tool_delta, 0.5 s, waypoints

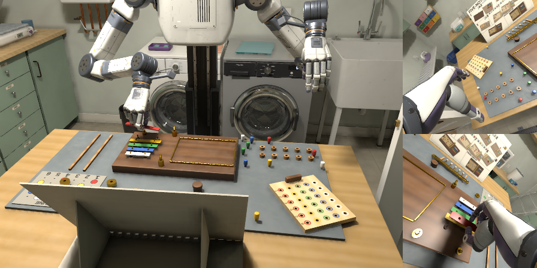R -211 546 1046, 0 100 1, -20 0 -98, 6, tips 18 32 106, 18 61 107, 7 44 64, -10 42 57, -22 41 52. L 327 378 1019, 0 100 0, 12 0 99, 96, tips 15 12 123, 21 -106 124, 4 -106 125, -13 -107 122, -28 -104 102. Base. Camera 1490, -1 48 88, 100 2 0

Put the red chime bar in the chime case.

R506487514500501494496t500503498i500497499m500500501r500500500l500500500 L500500500 B500500500
